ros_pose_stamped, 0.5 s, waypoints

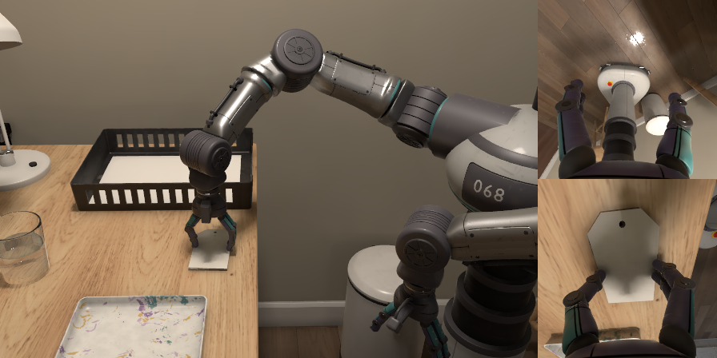R 347 -372 19, 0 0 -100, -66 75 0, 48, tips 0 -29 98, 8 31 98, -8 31 98. L 326 -4 30, 0 0 -100, 0 -100 0, 83, tips 0 50 96, 8 -49 97, -8 -49 97. Camera 807 200 558, -63 -60 -49, -69 72 0
right_pose: {position: {x: 0.3472, y: -0.3725, z: 0.0186}, orientation: {x: -0.352, y: 0.936, z: 0.001, w: 0.000}}
right_gripper: {position: 0.0480}
right_thumb: {thumb_x: 0.0000, thumb_y: -0.0286, thumb_z: 0.0976}
right_index: {index_x: 0.0076, index_y: 0.0307, index_z: 0.0982}
right_middle: {middle_x: -0.0076, middle_y: 0.0308, middle_z: 0.0983}
left_pose: {position: {x: 0.3260, y: -0.0044, z: 0.0295}, orientation: {x: -1.000, y: 0.000, z: 0.000, w: 0.000}}
left_gripper: {position: 0.0832}
left_thumb: {thumb_x: 0.0000, thumb_y: 0.0500, thumb_z: 0.0960}
left_index: {index_x: 0.0076, index_y: -0.0493, index_z: 0.0967}
left_middle: {middle_x: -0.0076, middle_y: -0.0493, middle_z: 0.0967}

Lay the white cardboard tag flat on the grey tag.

right_pose: {position: {x: 0.3375, y: -0.3669, z: 0.0653}, orientation: {x: -0.352, y: 0.936, z: 0.001, w: 0.000}}
right_gripper: {position: 0.0832}
right_thumb: {thumb_x: 0.0000, thumb_y: -0.0502, thumb_z: 0.0961}
right_index: {index_x: 0.0076, index_y: 0.0491, index_z: 0.0967}
right_middle: {middle_x: -0.0076, middle_y: 0.0488, middle_z: 0.0968}
left_pose: {position: {x: 0.3255, y: -0.0039, z: 0.0294}, orientation: {x: -1.000, y: 0.000, z: 0.000, w: 0.000}}
